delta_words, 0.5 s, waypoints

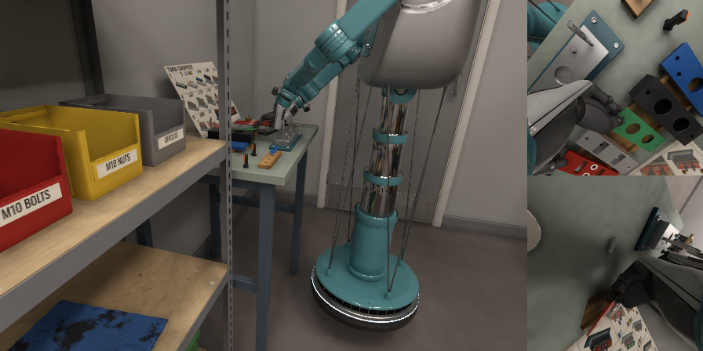R 39 335 1435, -85 44 28, -8 43 -90, 0, tips -1 49 120, 19 35 118, 7 50 126. L -19 313 1264, -87 41 27, -39 -91 13, 0, tips 16 -43 123, 23 -50 125, 7 -50 124. Base. Camera 1210, 1 37 93, 100 -3 0

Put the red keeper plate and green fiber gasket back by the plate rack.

R left 3 up 1 tipaway 16 ccw 9 tipright 6t500499500i500501500m500501500 L right 1 down 6t503474487i496516492m497517488 B500500500
